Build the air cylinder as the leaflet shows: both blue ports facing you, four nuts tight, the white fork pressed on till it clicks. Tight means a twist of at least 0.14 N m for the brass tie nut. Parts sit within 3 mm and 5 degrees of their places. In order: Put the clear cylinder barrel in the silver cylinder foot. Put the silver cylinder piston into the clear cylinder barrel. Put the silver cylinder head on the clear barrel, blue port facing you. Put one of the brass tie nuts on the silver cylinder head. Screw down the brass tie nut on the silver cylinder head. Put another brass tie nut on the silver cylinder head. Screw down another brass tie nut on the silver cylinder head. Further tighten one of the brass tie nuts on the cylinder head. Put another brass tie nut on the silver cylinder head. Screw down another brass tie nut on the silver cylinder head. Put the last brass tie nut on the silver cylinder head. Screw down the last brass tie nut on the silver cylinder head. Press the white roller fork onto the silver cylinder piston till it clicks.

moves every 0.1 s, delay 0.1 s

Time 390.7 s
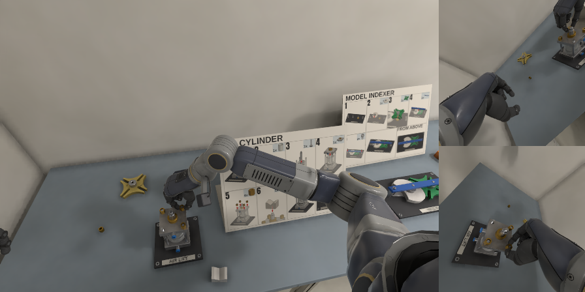C542 R472637337500600500401500511002t515534624i516558625m506543574r490540565l479539559e572599317 L392611291500600500496500400012t515472624i515434625m507456574r490460566l479461560e380570188 E482542

R501499499501524500500t503521491i504480491m500500497r500500497
R501499499500529500500t503520492m500500497r500500497l501501498e497507497
R500499498500532501500t504520492m500500497l501500498
R500499497500534500500t507520492i495481491m500500497r500500497l500500498
R499499498500534500500t510519492m500500497l500500498
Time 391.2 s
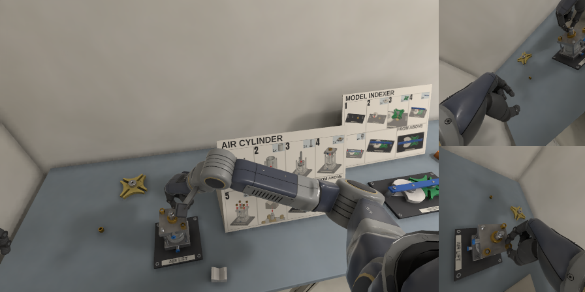C542 R472637337500600500416500555000t511537623i525554624m506543569r490540561l479540555e571603315 L392611291500600500496500400012t515472624i515434625m507456574r490460566l479461560e380570188 E482542

R499498499501526500500t512518493m500500497r500501497l500500498e482506503
Rt514518493i498483492m500500497l500501498
Rt514514495i499488495m500500497r500501498
R502499500500500500500t510511497i500492497m500501498r500501498l500501499
R502499499i501492497r500501499
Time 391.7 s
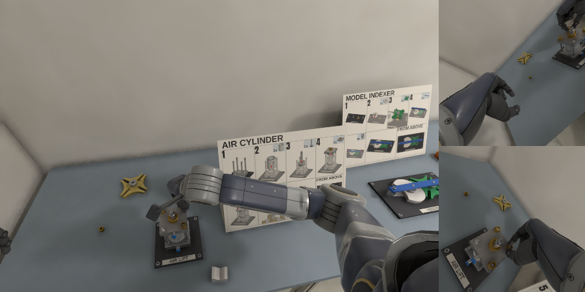C542 R472637337500600501441499581001t514534624i516556625m506543565r490541557l478540552e565606315 L392611291500600500496500400012t515472624i515434625m507456574r490460566l479461560e381570188 E482542

Rt502506499i500496499
R501500499500499500500t498500500i499499500m500499501r500499501
R502500499500486499500t496498500i500501500r500499501
R502500500499467499500t497497499i500502499
R502500500499456500500t499496499i500503499
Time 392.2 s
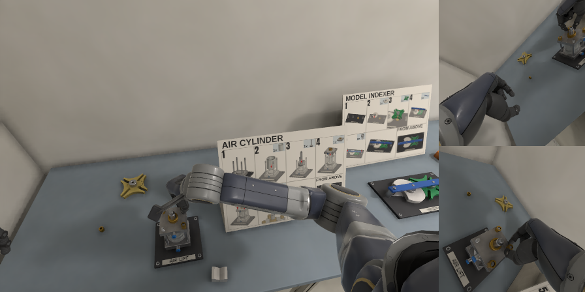C542 R472637337500600500434500575003t516533624i516559625m506543564r490541557l478541552e566605316 L392611291500600501496501400012t515472624i515434625m507456574r490460566l479461560e381570188 E482542

R502499500500454501500t500496500
R502499499500454501500
R501499499500454501500
R500498499500460501500
R500498499499477501500l500499501
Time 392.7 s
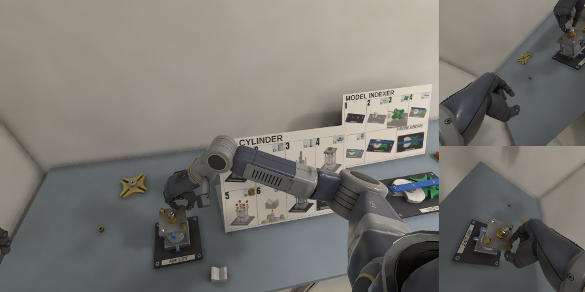C542 R472637337501600501400501501009t514528624i516562625m506543564r490540557l478541552e571597319 L392610291500600501496501400012t515472624i515434625m507456574r490460566l479461560e380570188 E482542

Ri499501500m500501504r500500502
R501500499500499501500i499502500m500500504r500501505l501499505
Ri499502501r500500505
Rm500500506
Rt500504501i500497501m500500506r500499505l500500504
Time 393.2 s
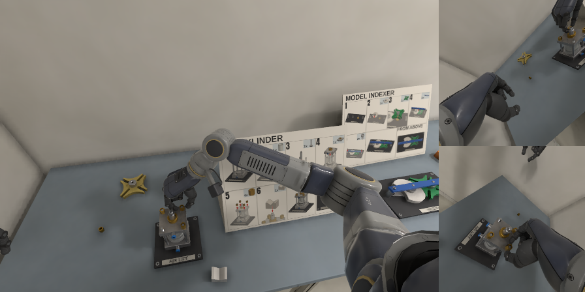C542 R472637337499600500402500480011t514528624i515564625m506543568r490541562l479539556e569596320 L392610291500600501496501400012t515472624i515434625m507456574r490460566l479461560e380570188 E482542

R501500500500501500500i501494500
Rt501504501i501494500e501496502
R501499499500502500500t501502499
R502499499500504500500t501510497i501490497m500500499r500501499l500500499
R501500499500508500500t501516495i502485495m500500497r500500497l500500497
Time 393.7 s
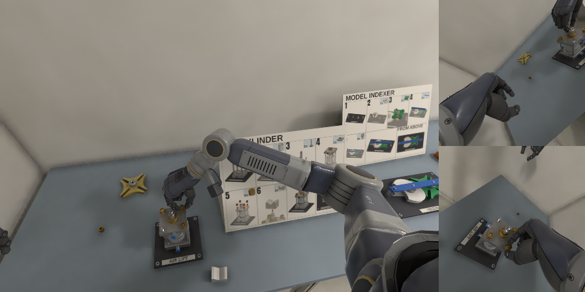C542 R472636337500600500402500482004t515532625i516559626m506543574r490540566l479539560e570595320 L392610291500600500496500400012t515472624i515434625m507456574r490460566l479461560e380570188 E482542

R501500499500514500500t502517495i503483494l501500497
R502499499500521500500t502518494i503482493m500500497r500500497
R501499499500527500500t504517495i503484494m500500497r500500497l501501498
R501500499500532500500t504514496i502486495m500500497l500500498
R501500500500534500500t507512497i502489496m500500497r500500497l500500498
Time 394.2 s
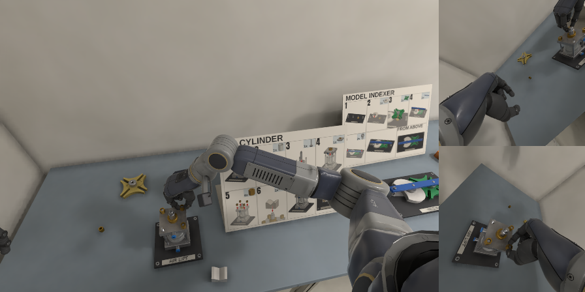C542 R472636337500600500401500514001t511535624i516557625m506543570r491540563l479540556e573597318 L392610291500600500496500400012t515472624i515434625m507456574r490460566l479461560e380570188 E482542

R501500500500535500500t507510498i500491497m500500497r500500497l500500498
R502500500500531500500t508506498i500495498m500500497l500501498
R502499501501518500500t504504499i500496499m500501498r499501498e493504500
Rm500501500r499502500
Rm500500501l500500501
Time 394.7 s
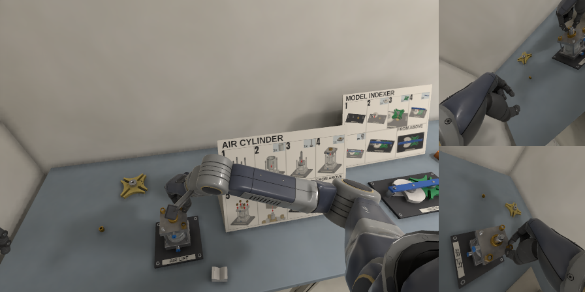C542 R472637337500600500422500563002t516534624i516558626m506544565r490540559l479541553e570602317 L392611291500600500496500400012t515472624i515434625m507456574r490460566l479461560e381570188 E482542

Rt501506498i501494498m500500501
Rt500504499i501496499
Rt500501500i500499500m500500499r500500499l500500499
R502500499500497500500t500499500i500501500r500499499
R502500500500490500500t500497500i499502500
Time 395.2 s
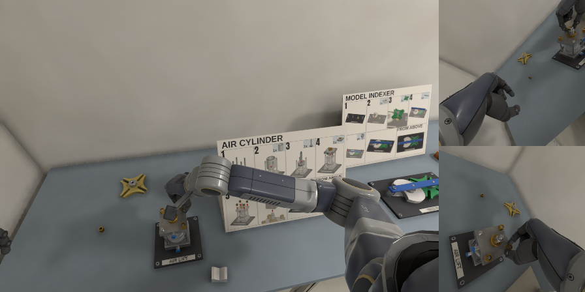C542 R472637337500600500422500562003t516533625i516559626m507544566r490542559l478541553e570601317 L392611291500600500496500400012t515472624i515434625m507456574r490460566l479461560e380570188 E482542

R502500500500486500500t500496500i499503500
R501499500500491500500t500495500i499506500m500500501r500500501l501500501
Rt499497500i499506499m500499503r500500503l500500502
Rt499499500m500498504r500500504
R501500499i500501500m500498504r500500504
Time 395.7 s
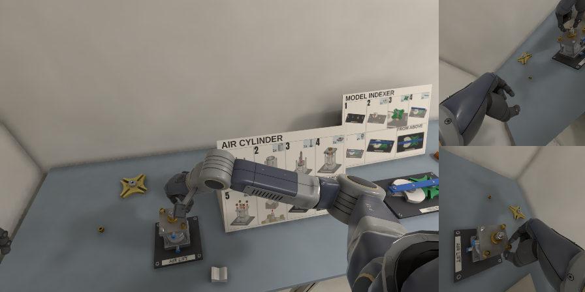C542 R472637337500600500414500551011t516528625i515565625m507543567r490541560l478540554e572600317 L392611291500600500496500400012t515472624i515434625m507456574r490460566l479461560e380570188 E482542

Rm500499503r500501503l500500502
Rm500500502r500500502
R501499499500488500500m500500502r500500502
R501499499500472500500l500500502
R502499499500464500500m500501502r500500502
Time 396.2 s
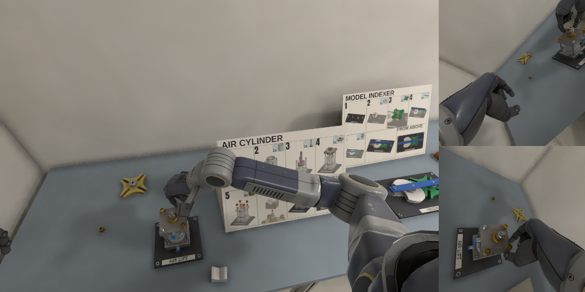C542 R472637337500600500408500539010t515529625i515566626m507542571r490541565l478540556e572599317 L392611291500600501496501400012t515472624i515434625m507456574r490460566l479461560e380570188 E482542

R501500499500462500500
R500500499500461500500
R501500499499461500500m499501501l501499501
R501499499499473501500m499501501
R501499499500488501500r500499500
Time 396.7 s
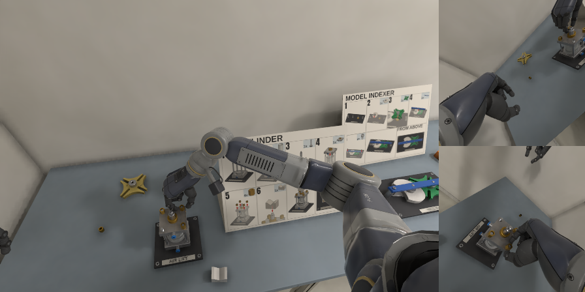C542 R472637337500600500404500471011t515529625i515565626m506543573r490541566l478540559e569594321 L392611291500600500496500400012t515472624i515434625m507456574r490460566l479461560e380570188 E482542

Rl500499501
hold
Rt499502500i500497500
Rt500505500i501494500
Rt500505500i501493500
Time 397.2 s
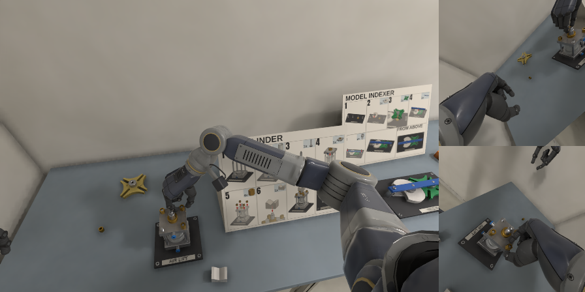C542 R472637337500600500406500466008t515530625i515563626m506543574r490540566l478539560e567594322 L392611291500600501496501400012t515472624i515434625m507456574r490460566l479461560e380570188 E482542

Rt500505500i500493500
Rt500505500i500493500
Rt500502499i500496499
Rt501516494i503483493m500500498r500501498l501501498
Rt503529487i506471485m501500497r500500497
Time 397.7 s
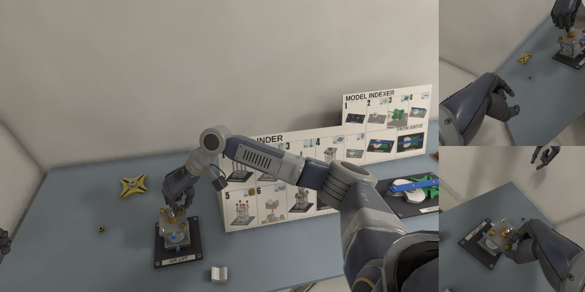C542 R472636337500600500406500466003t515533625i516558627m506543574r490540566l478539560e567594322 L392611291500600500496501400012t515472624i515434625m507456574r490460566l479461560e380570188 E482542

Rt504535482i507465479l501501497
Rt504534483i507466480m500500497r500500497
R501499499t504535483i507465480m500500497r500500497l501500498
Rm500500497r500500497l500500498
Rm500500497r500500497l500500498
hold
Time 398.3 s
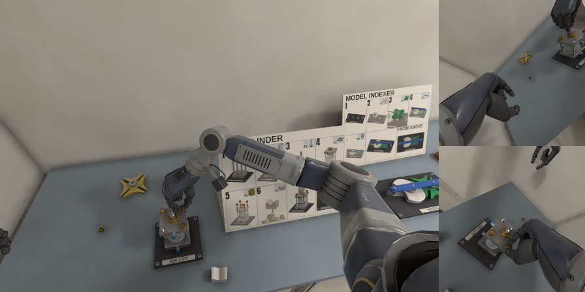C542 R472637337500600500406500466000t515535624i516556626m507544568r490540561l479540555e567594322 L392611291500600500496500400012t515472624i515434625m507456574r490460566l479461560e380570188 E482542

R501499499500505500500i507466480m500500497r500501497l500501498e504497500
R501499499500511500500
R502499499500514500500m500500497r500501498l500501498
R502499500500514500500
R501499500500510500500t507535482m500501498r500501498l500501498
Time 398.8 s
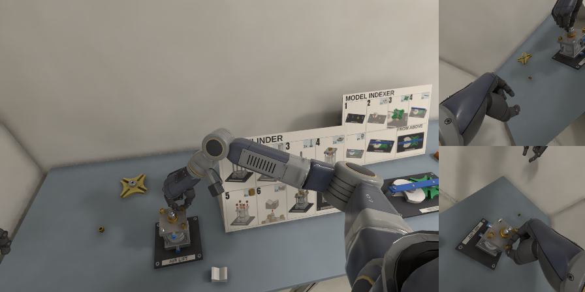C542 R472637337500600500402500482000t513536624i516557626m507544565r490541558l478541552e570594321 L392611291500600500496500400012t515472624i515434625m507456574r490460566l479461560e380570188 E482542

R501499500501505500500
hold
R501499500500501500500t509535483r499502499
hold
R501499500500501500500
